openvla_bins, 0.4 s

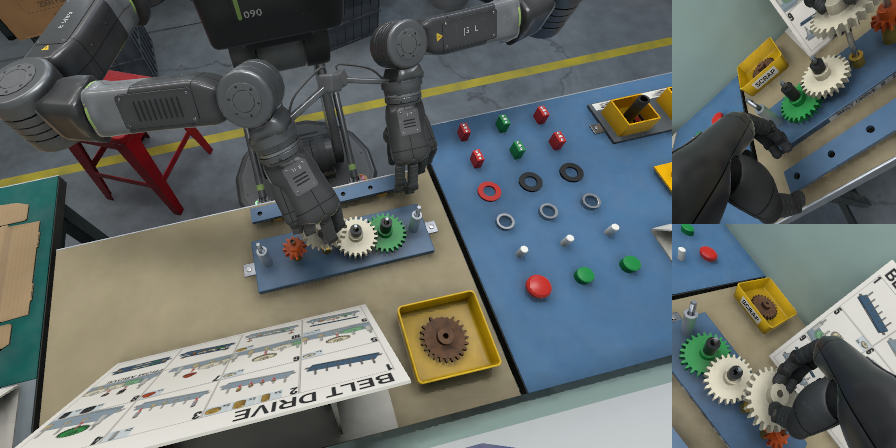R -22 -3 620, 5 45 89, 56 73 -40, 17, tips 15 31 124, 23 63 125, 6 62 124, -10 43 56, -22 42 51. L 114 -95 740, 5 45 89, -22 -86 45, 46, tips 15 -16 124, 24 -77 126, 6 -78 125, -10 -41 66, -22 -39 60. Base. Camera 673, -5 -45 -89

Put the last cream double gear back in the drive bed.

129 133 138 128 127 127 5 128 128 128 128 128 128 128 128 128 128 128 128 128 128 128 128 128 128 128 128 128 124 128 128 128 128 128 128 128 128 128 128 128 128 128 128 128 128 128 128
